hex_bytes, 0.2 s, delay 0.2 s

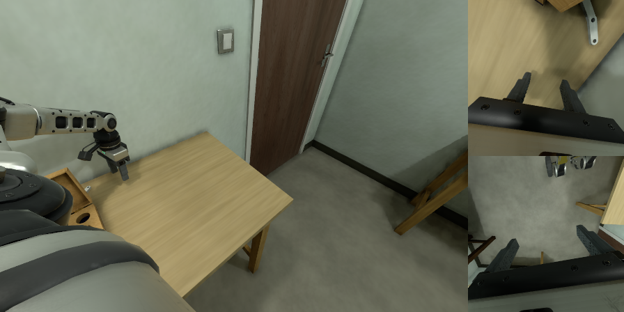R 392 71 -35, 0 100 0, -82 0 57, 110. L -426 494 459, -11 99 -11, -85 -3 52, 56. Base. Head 34 42. Camera 537, 0 66 75, 100 0 0

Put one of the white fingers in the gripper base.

8008008008008008000008EF87F86C747A779C27DA800800800800800
